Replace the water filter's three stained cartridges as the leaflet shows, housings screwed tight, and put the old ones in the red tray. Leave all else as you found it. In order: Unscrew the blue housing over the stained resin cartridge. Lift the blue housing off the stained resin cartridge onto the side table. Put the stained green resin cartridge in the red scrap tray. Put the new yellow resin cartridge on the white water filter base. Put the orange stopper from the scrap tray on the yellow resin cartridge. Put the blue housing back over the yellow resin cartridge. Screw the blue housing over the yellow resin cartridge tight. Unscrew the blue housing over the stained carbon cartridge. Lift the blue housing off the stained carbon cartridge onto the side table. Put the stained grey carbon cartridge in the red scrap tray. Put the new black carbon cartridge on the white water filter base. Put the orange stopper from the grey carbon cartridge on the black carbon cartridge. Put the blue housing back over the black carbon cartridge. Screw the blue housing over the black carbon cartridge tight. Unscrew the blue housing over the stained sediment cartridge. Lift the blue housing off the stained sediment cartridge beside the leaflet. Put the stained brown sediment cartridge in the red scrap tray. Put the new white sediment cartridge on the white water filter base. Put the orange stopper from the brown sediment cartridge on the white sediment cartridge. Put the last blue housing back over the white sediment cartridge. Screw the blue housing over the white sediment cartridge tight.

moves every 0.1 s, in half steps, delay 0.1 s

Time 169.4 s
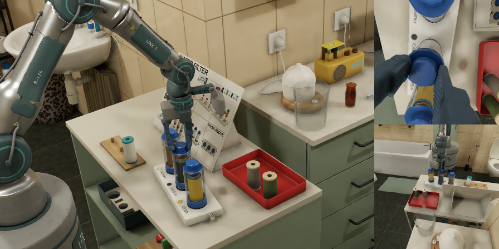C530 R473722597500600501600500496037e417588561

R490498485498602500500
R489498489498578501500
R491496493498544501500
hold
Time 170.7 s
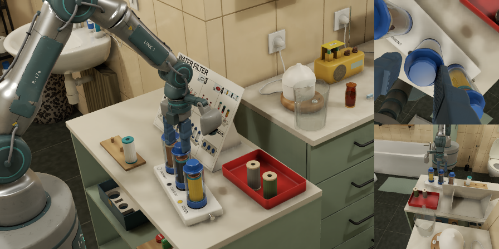C530 R472722594501600500575500433048e416587560

R508496506501444501500
R511494514500410500500
R507496519500388500500
R500496522500378500500
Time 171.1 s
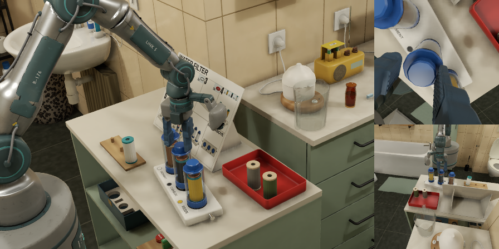C530 R473722597500600500596500472048e418589561

R496498521500376500500
R493496518502376500500
R488496515502374501500
R482496513502374501500
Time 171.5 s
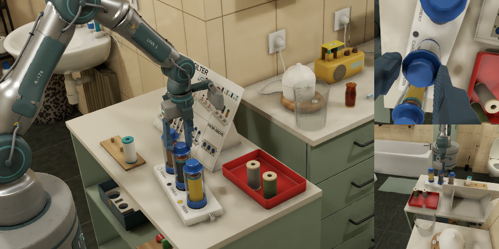C530 R473722601500600500583501556048e417589563

R477496512500376500500
R478496507500376500500
R477498502500376500500
R476498495502376502500
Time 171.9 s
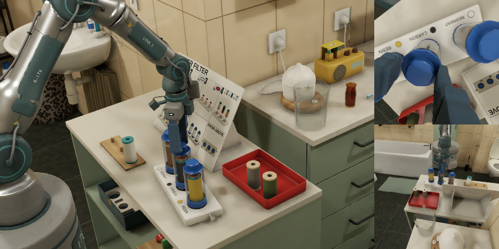C530 R469722604500600499509501600048e415588564

R474498489502376502500
R477496484500374500500
R479496483500374500500
R487496481500388500500
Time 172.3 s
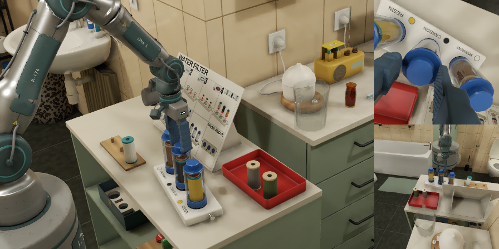C530 R464722602501600500428501569048e412586563

R495498481498410501500
R500498487498440501460
R500498494500470500460
R497498497500492500460
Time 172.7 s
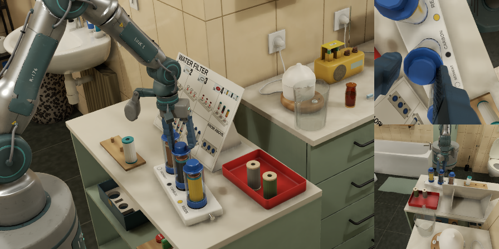C530 R463722599500600500402500520047e412586562

R497496496500500500460
R495496497500502500490
R495496497500502500490
R496498501500522500490
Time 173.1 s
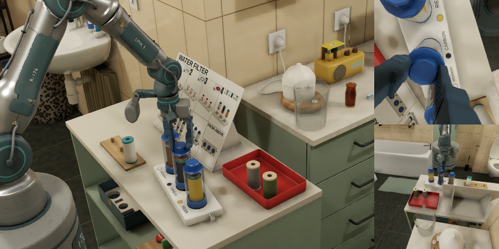C530 R464722599500600500402500518037e412586561

R499498506500556500500
R502498510500590500500
R507498512500612500500
R511498512500624500500
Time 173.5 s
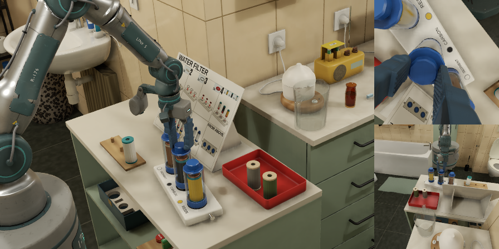C530 R465722601500600499425500567037e413587563

R514500509500628500500
R514500505501628498500
R515500500501626498500
R515500497500626498500
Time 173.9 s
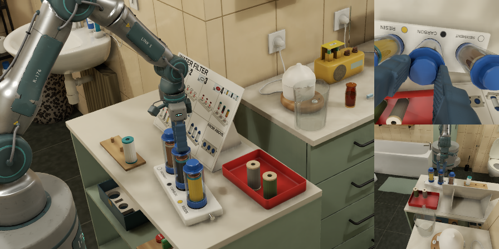C530 R469722602500600500504500600037e415588563

R514500493500628500500
R511500489500628500500
R509500486500628500500
R507500484500628500500
